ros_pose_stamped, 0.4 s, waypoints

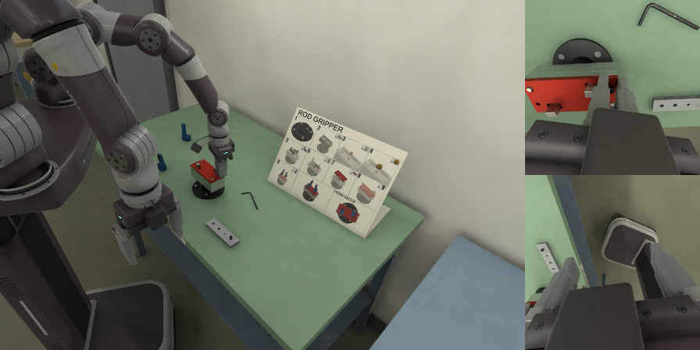R 308 -339 1086, 0 0 -100, -84 -54 0, 94. L 494 99 906, 0 0 -100, 26 -96 0, 13. Base. Camera 401 -806 1602, 20 76 -62, 97 -23 3
right_pose: {position: {x: 0.3077, y: -0.3387, z: 1.0856}, orientation: {x: -0.878, y: 0.479, z: 0.002, w: 0.000}}
right_gripper: {position: 0.0940}
left_pose: {position: {x: 0.4936, y: 0.0991, z: 0.9060}, orientation: {x: -0.991, y: -0.133, z: 0.002, w: 0.001}}
left_gripper: {position: 0.0126}
base: {forward: 0.0000, left: 0.0000, turn_left: 0.000}

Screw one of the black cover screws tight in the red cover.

right_pose: {position: {x: 0.3077, y: -0.3390, z: 1.0855}, orientation: {x: -0.878, y: 0.479, z: 0.002, w: 0.000}}
left_pose: {position: {x: 0.4912, y: 0.0908, z: 0.9057}, orientation: {x: -0.944, y: 0.331, z: 0.003, w: 0.000}}
left_gripper: {position: 0.0000}
